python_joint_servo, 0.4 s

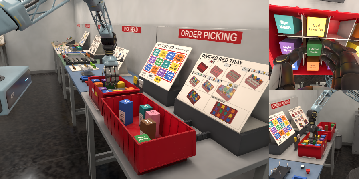R joints -33 53 23 83 -26 50 144, 584 560 140, 0 -4 -100, 18 -98 3, 56, tips 0 -40 176, 30 38 178, 0 39 179, -30 38 178. Torso joints 628. Base. Camera 380 -726 508, 27 91 -31, 96 -28 2
arm.servo_j([-0.575, 0.931, 0.398, 1.456, -0.445, 0.875, 2.522])
arm.gripper.move(0.056)
arm.move_thumb(0.000, -0.040, 0.176)
arm.move_index(0.030, 0.038, 0.178)
arm.move_middle(0.000, 0.039, 0.179)
arm.move_ring(-0.030, 0.038, 0.178)
torso.move(0.628)
base.move(0.000, 0.000, 0.000)

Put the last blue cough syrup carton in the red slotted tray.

arm.servo_j([-0.450, 0.836, 0.489, 1.572, -0.498, 0.883, 2.249])
arm.move_thumb(0.000, -0.041, 0.176)
arm.move_ring(-0.030, 0.039, 0.178)
